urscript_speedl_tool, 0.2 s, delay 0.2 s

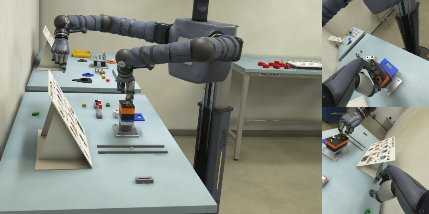R -407 404 2000, 0 100 0, 18 0 -98, 10, tips 16 29 125, 15 65 125, 7 44 74, -10 40 66, -21 39 60. L -99 485 1823, 0 100 -2, -4 -2 -100, 25, tips 15 -27 124, 24 -67 126, 6 -67 125, -10 -41 63, -22 -39 56. Base. Camera 1490, 2 27 96, 100 -8 0

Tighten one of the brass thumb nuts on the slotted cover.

speedl(in_tool([0.000, 0.000, 0.000, 0.00, 0.00, 0.00]), a=5) # right
rq_move(227) # right
set_thumb([0.000, 0.000, 0.000]) # right
set_index([0.000, 0.000, 0.000]) # right
set_middle([0.000, 0.000, 0.000]) # right
set_ring([0.000, 0.000, 0.000]) # right
set_little([0.000, 0.000, 0.000]) # right
speedl(in_tool([0.002, -0.005, -0.002, 0.01, 0.01, -1.48]), a=5) # left
rq_move(188) # left
set_thumb([0.000, 0.000, 0.000]) # left
set_index([0.000, 0.000, 0.000]) # left
set_middle([0.000, 0.000, 0.000]) # left
set_ring([0.000, 0.000, 0.000]) # left
set_little([0.000, 0.000, 0.000]) # left
set_base([0.000, 0.000, 0.00])
